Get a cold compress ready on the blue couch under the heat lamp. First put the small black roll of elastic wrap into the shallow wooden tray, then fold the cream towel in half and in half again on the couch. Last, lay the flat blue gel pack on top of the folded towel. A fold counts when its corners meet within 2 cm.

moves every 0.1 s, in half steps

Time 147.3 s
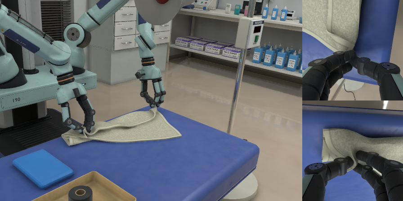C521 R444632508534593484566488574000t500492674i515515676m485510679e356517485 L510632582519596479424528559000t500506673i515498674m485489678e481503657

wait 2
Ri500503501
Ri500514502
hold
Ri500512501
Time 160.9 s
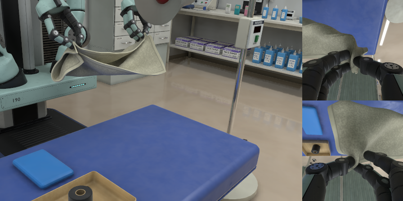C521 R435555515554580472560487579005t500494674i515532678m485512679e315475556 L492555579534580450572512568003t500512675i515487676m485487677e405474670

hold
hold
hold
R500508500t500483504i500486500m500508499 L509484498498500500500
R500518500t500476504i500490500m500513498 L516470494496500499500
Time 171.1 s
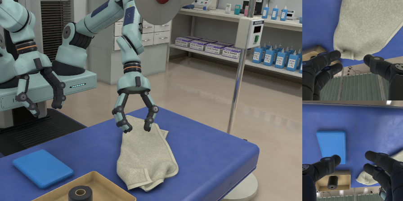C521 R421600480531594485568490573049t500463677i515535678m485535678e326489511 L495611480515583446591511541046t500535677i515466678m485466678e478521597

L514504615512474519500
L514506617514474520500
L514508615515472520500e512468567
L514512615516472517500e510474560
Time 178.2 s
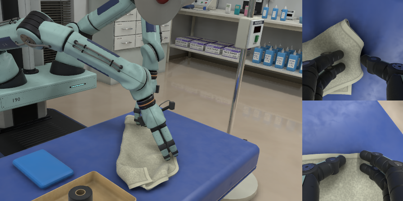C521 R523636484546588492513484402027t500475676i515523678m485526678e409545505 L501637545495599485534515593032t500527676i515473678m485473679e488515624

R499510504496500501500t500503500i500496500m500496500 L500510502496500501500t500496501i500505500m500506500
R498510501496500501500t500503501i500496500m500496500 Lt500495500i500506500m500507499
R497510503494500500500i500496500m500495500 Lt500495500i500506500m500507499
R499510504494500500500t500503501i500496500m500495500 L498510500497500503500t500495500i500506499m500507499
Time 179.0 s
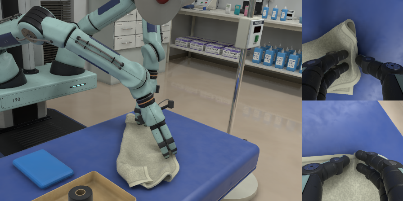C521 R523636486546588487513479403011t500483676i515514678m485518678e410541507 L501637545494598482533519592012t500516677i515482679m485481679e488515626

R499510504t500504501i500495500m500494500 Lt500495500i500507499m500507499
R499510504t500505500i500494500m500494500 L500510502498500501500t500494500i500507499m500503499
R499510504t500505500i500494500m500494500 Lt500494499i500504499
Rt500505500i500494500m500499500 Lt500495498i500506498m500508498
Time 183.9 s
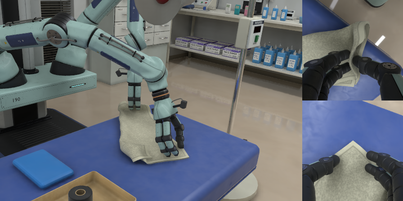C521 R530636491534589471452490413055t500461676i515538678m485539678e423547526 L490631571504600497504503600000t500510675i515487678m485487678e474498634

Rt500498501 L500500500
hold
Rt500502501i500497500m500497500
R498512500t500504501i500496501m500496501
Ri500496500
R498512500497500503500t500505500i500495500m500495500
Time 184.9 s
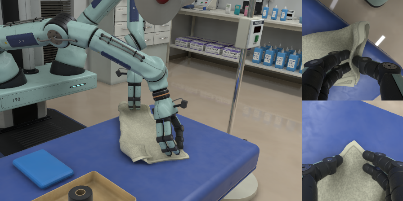C521 R530636491534589470452489413041t500468676i515530678m485533678e423547527 L490631571504600496503503600000t500510675i515487678m485487678e474498634

Rt500504500i500495500m500494500
Rt500504500i500495500m500494500
R498512501497500503500t500504501i500495500m500494500
Rt500504500i500495500m500494499
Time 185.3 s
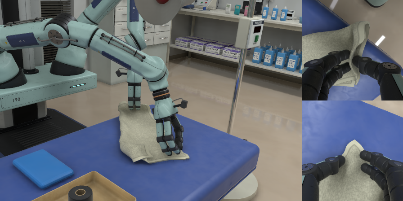C521 R530636490533589468452487413030t500474676i515523678m485529679e424547528 L490631571504600497503503600000t500510675i515487678m485487678e474498634

R498512501497500503500t500504500i500495500m500494499
Rt500504500i500495500m500494499
R498512500497498503500i500495500m500495500
R498512500497500503500t500503501i500495500m500495500
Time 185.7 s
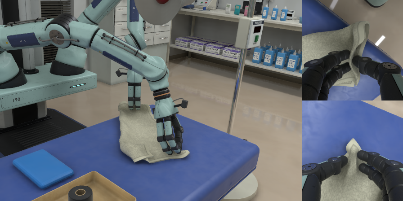C521 R530636491532589467452485413019t500479676i515518678m485524678e424548529 L490631571504600497503503600000t500510675i515487678m485487678e474498634

R498512500497500503500t500503501i500495500
R498512500497500503500t500503501i500495500m500495500
R498512501495500503500t500504500i500495500m500495500
R498512501495500503500t500504500i500495500m500495500
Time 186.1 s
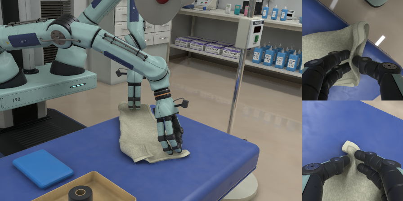C521 R530636491531588464452482414010t500484676i515512678m485521678e425548531 L490631571504600497503503600000t500510675i515487678m485487678e474498634

R498512501497500503500t500504501i500495500m500494500
Rt500504501i500495500m500499500
Rt500504501i500494500
Rt500505500
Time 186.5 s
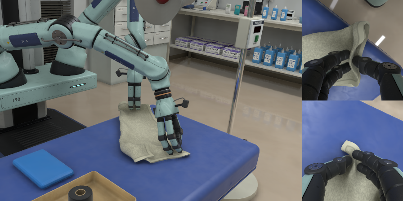C521 R530636491530588463452480414003t500488677i515508679m485520679e426549532 L490631571504600496503503600000t500510675i515487678m485487678e474498634

Rt500503499i500495499
Rt500510495i500490495m500490497
Rt500520490i500482491m500482494
Rt500528484i500475487m500475490
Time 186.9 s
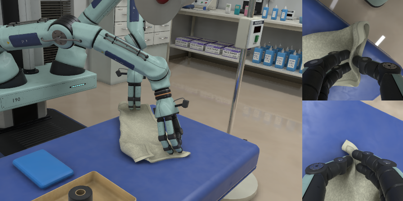C521 R530636491530588463452480414001t500489677i515507679m485518678e426549532 L490631571504600496503503600000t500510675i515487678m485487678e474498634

hold
hold
Rm500481492
R496506501 L500496500500502500500
R493496502 L502488500498504500500
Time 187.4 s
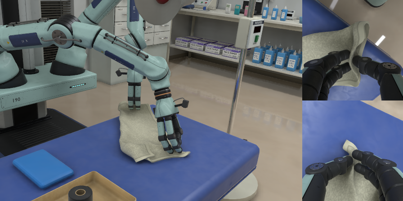C521 R530636491530588463452480414000t500490677i515508679m485514677e426548532 L490631571504600496505504600000t500510675i515487678m485487678e474497634

R485482500507500498500 L504482501497508497500
R474470498516502487500i500478488 L506482501497510497500
R460460494523504481500 L504480501497510497500
R453460498528504478500 L503480503497508497500
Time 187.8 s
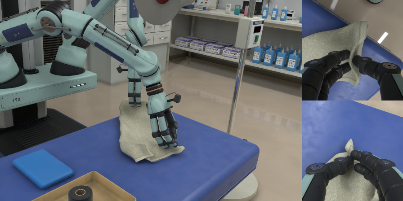C521 R524630491537588472450494414000t500491676i515504678m485514676e419537525 L491627572506600493511506599000t500510675i515487678m485487678e472495637

R459464498526504480500 L503484503497508497500
R475480500516502487500 L502492500
hold
L500500500
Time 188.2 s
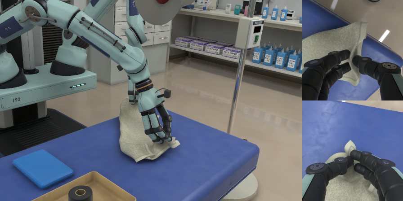C521 R520627491544587480448506415000t500494675i515501677m485512676e410527517 L491625572507599492514507599000t500510675i515487678m485487678e471494639

R500500498
hold
Rt500522487
hold
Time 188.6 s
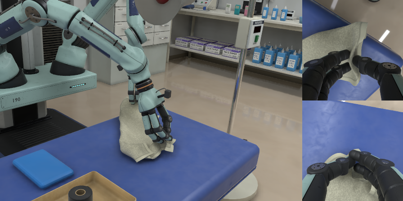C521 R520627491544588480448506415000t500495674i515501677m485513676e410528517 L491625572507599492514507599000t500510675i515487678m485487678e471494639

hold
hold
hold
hold
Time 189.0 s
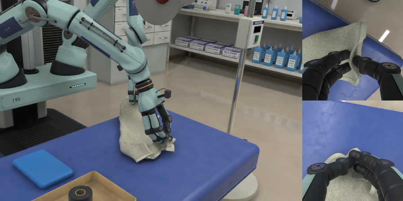C521 R520627491544588480448506415000t500495674i515501677m485513676e410528517 L491625572507599492514507599000t500510675i515487678m485487678e471494639

hold
hold
hold
hold
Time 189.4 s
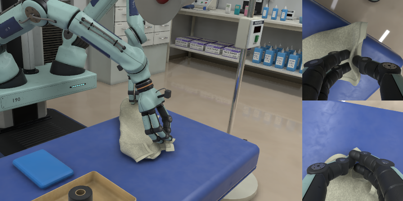C521 R520627491544588480448506415000t500495674i515501677m485513676e410528517 L491625572507599492514507599000t500510675i515487678m485487678e471494639

hold
hold
hold
hold
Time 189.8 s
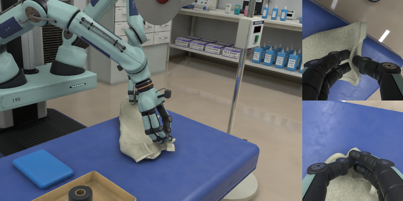C521 R520627491544588480448506415000t500495674i515501677m485513676e410528517 L491625572507599492514507599000t500510675i515487678m485487678e471494639

hold
hold
hold
hold
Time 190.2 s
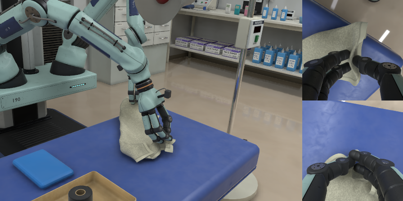C521 R520627491544588480448506415000t500495674i515501677m485513676e410528517 L491625572507599492514507599000t500510675i515487678m485487678e471494639

hold
hold
hold
hold
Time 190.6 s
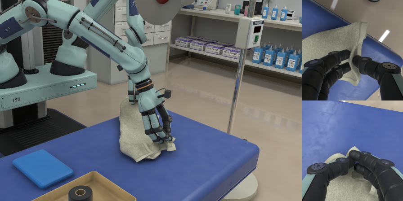C521 R520627491544588480448506415000t500495674i515501677m485513676e410528517 L491625572507599492514507599000t500510675i515487678m485487678e471494639

hold
hold
R500502500
R508506500t500516490i500488493m500488494
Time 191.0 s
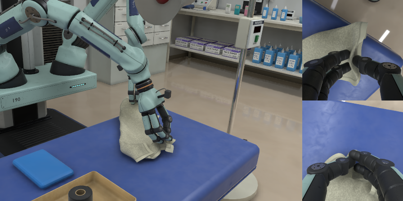C521 R520627491544588480448506415000t500495674i515501677m485513676e410528517 L491625572507599492514507599000t500510675i515487678m485487678e471494639

R518512501502498500500t500495498i500509499m500504499
R522508503501490504500t500473502i500527501m500520501
R517502504499480510500t500466503i500534502m500525502e510538486 L497500503501500502500
R506490510498468516500t500470503i500530502m500522502e505536481 L485504517503496503500
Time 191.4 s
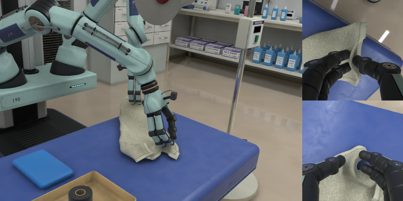C521 R523628492542589483455504411029t500474676i515522677m485528677e412534516 L491625572506600492514507599000t500510675i515487678m485487678e471494640

R490488514498458522500t500486501m500511501 L471506532507492506500
R478486521500452525500i500507500 L463508542508490508500
R470492530499448527500 L460508544508490508500
R465496532499446527500 L460510545510490509500
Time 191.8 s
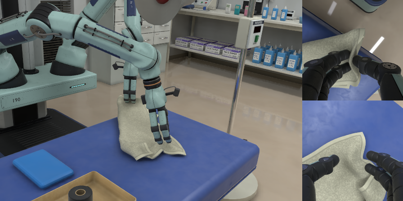C521 R518626497528596495491498400056t500460677i515538678m485538678e413539514 L483627581501600498507502600000t500510675i515487678m485487678e470493642

R464496534498446526500 L458508545510490509500
R464498534497446528500 L460510545510490509500
R464498534499448529500 L460510545510490509500
R476498523499464520500 L460510545510488509500
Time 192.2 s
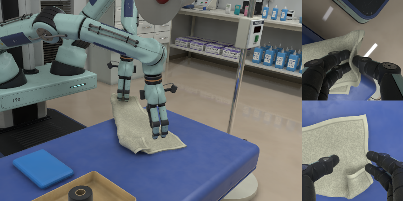C521 R511626504510599502528499404056t500460677i515538678m485539678e417541518 L474629591495600505499495600000t500510675i515487678m485487678e468492643

L460508544510488509500
R497500503 L474506530
L488502514503498503500
hold
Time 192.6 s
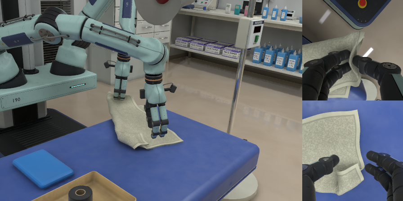C521 R510626505508600501531499405056t500460677i515538678m485539678e418542520 L470630596492599508495492600000t500510675i515487678m485487678e467491645

hold
hold
hold
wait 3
R508502525500492502500 L490502508503500505500
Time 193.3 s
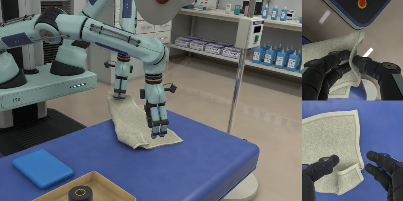C521 R510626505508600501531499405056t500460677i515538678m485539678e418542520 L470630596491599508495491600000t500510675i515487678m485487678e467491645

R516504550500484502500 L482502516506500508500
R521506565499482504500 L476502521508498510500
R519504563499482504500 L474500520508500508500
R520504561500482502500 L474502520510500509500
